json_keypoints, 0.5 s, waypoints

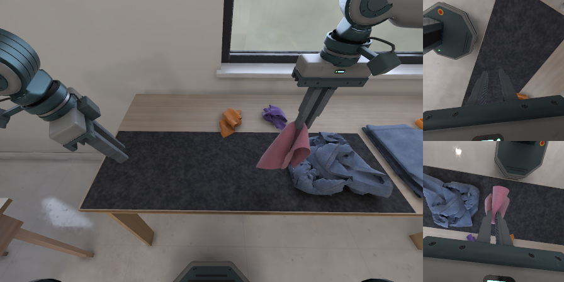R 466 -235 327, 0 0 -100, 0 100 0, 10. L 409 238 276, 13 -23 -96, 87 50 0, 28. Base. Head 0 49. Camera 133 2 638, 66 0 -75, 0 -100 0
{"right": {"points": [466.1, -234.7, 447.0, 465.6, -249.9, 327.0, 465.7, -219.9, 327.0]}, "left": {"points": [393.4, 265.8, 392.1, 429.7, 250.3, 276.3, 387.9, 226.4, 276.4]}, "base": [0.0, 0.0, 0.000], "head": [0.000, 0.851]}

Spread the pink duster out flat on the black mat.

{"right": {"points": [465.4, -235.5, 447.3, 465.1, -248.2, 327.3, 465.1, -223.1, 327.3]}, "left": {"points": [392.8, 265.0, 392.6, 429.2, 249.6, 276.8, 387.4, 225.7, 276.8]}, "base": [-2.0, -116.9, 0.006]}
